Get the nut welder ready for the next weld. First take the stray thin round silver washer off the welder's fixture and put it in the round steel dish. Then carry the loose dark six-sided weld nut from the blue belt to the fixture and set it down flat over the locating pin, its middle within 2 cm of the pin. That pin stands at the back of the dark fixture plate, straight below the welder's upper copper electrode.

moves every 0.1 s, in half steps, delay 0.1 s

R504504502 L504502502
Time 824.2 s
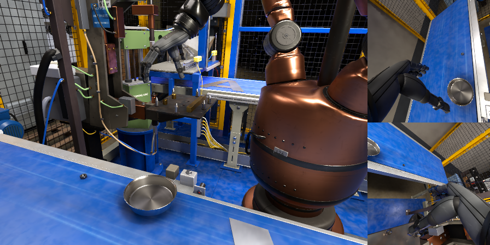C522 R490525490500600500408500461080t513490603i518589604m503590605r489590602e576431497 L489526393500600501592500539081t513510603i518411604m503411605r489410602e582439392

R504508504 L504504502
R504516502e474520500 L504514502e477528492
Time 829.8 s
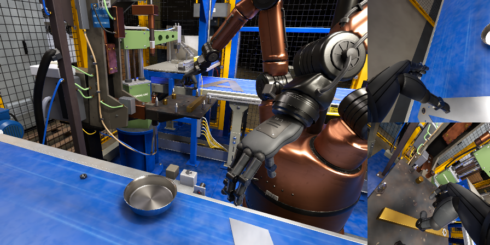C522 R510567523500600501427499568020t513517590i514563591m505536562r492534555e580468477 L530555324500600500587500550081t513510603i518411604m503411605r489410602e621473359

R529498540500536500500
R529498538500536500500
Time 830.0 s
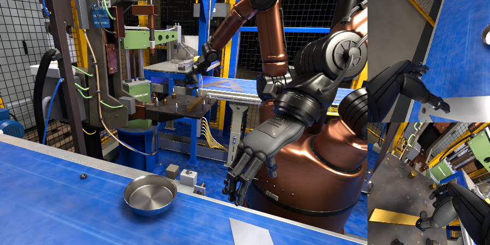C522 R513567528500600501437499578020t513517590i514563591m505536562r492534555e578469475 L530554324500600500587500550081t513510603i518411604m503411605r489410602e621473359

R527496536500536500500e478506500
R527496536500536500500e485506511
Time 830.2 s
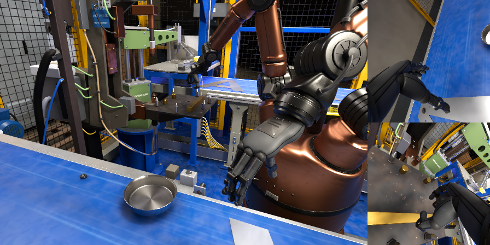C522 R516567533500600500451500587020t513517590i514563591m505536562r492534555e575469474 L530555324500600500587500550081t513510603i518411604m503411605r489410602e621473359

R527498538500536500500e485506517
R529500540500536500500e486506523
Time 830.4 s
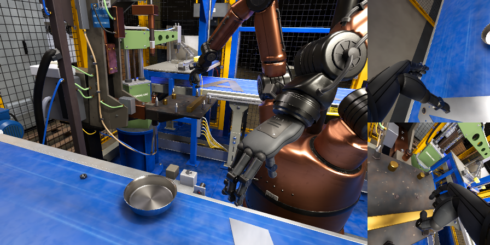C522 R518567537500600500464500593020t513517590i514563591m505536562r492534555e574470476 L530555324500600500587500550081t513510603i518411604m503411605r489410602e621473359

R529498538500536500500e490506529
R529496534500536498500e497506536
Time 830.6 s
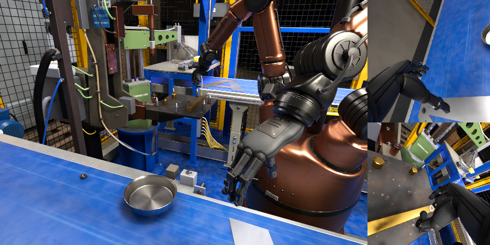C522 R520567540500600500474500596020t513517590i514563591m505536562r492534555e574470477 L530555324500600500587500550081t513510603i518411604m503411605r489410602e621473359

R529496534500536498500e501506544
R529496534500536500500e506508552
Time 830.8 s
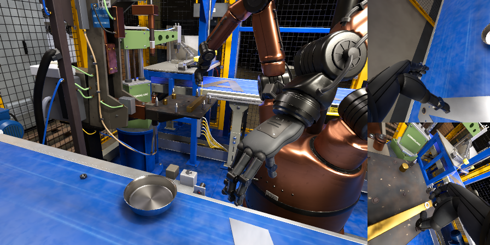C522 R522567544500600500487500599020t513517590i514563591m505536562r492534555e574470480 L530555324500600500587500550081t513510603i518411604m503411605r489410602e621473359

R527496536500536500500e511510561
R527498538500534500500e513514569
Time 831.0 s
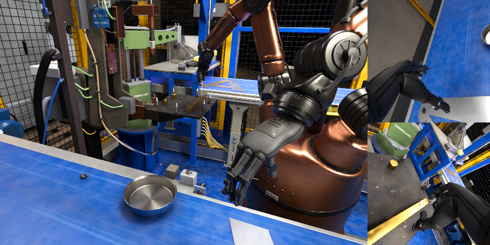C522 R525566549500600500505500600020t513517590i514563591m505536562r492534555e575471487 L530555324500600500587500550081t513510603i518411604m503411605r489410602e621473359

R527504538500534500500
R527508536500534500500
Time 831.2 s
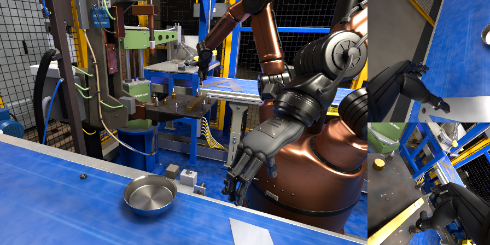C522 R527566552500600500514500599020t513517590i514563591m505536562r492534555e576472490 L530555324500600500587500550081t513510603i518411604m503411605r489410602e621473359

R525512532500530500500
R520516527500524500500e509528569
